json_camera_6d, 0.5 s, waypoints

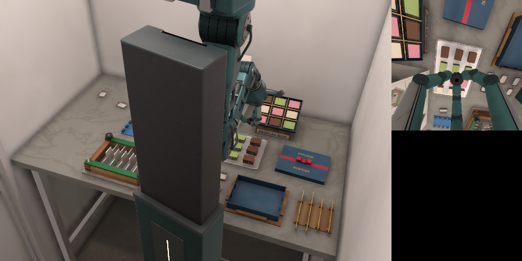R 197 -39 1407, 1 78 63, -63 49 -60, 23, tips 0 -20 152, 17 10 152, -17 10 152. Base. Camera 1012, 0 -78 -63
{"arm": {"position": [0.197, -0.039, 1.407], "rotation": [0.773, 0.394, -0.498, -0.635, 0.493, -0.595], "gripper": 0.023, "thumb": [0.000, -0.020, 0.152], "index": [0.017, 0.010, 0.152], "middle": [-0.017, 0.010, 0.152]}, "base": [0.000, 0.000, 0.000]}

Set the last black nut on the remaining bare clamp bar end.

{"arm": {"position": [0.008, -0.015, 1.378], "rotation": [0.996, 0.054, -0.072, -0.090, 0.629, -0.772], "gripper": 0.008, "thumb": [0.000, -0.015, 0.150], "index": [0.011, 0.004, 0.149], "middle": [-0.011, 0.005, 0.149]}, "base": [0.000, 0.000, 0.000]}
